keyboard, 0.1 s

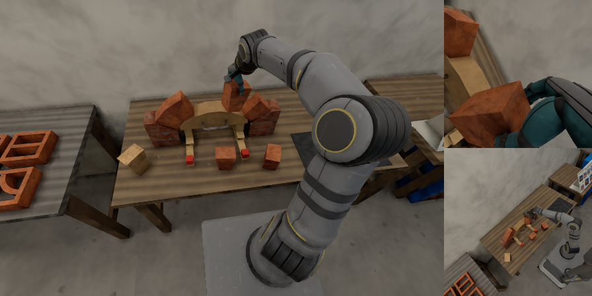R 53 435 560, 15 99 3, -39 4 92, 52, tips 13 8 105, 19 72 105, 3 73 105. Base. Head -8 55. Camera 772, 0 82 57, 100 0 0

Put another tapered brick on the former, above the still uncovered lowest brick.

> d8 f9 w15 e3 j1 x15
